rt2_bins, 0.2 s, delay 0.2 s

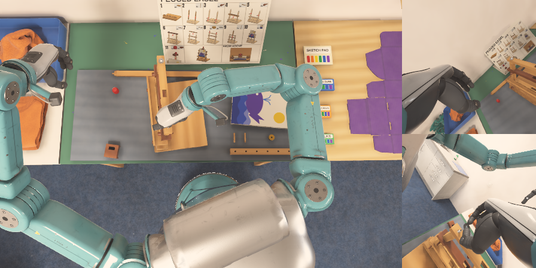R 385 34 348, 5 20 -98, -1 98 20, 5, tips 18 32 107, 19 59 108, 6 44 65. L 560 223 508, 0 0 -100, -91 42 0, 33, tips 15 -23 125, 24 -70 125, 7 -71 126. Base. Camera 188 13 1154, 16 -7 -98, -38 -93 0

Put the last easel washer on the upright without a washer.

0 129 129 123 128 128 128 255 128 128 128 128 128 128 128 128 128 128 128 128 128 128 128 167 128 128 128 128 128 128 128 128 128 128 128 128
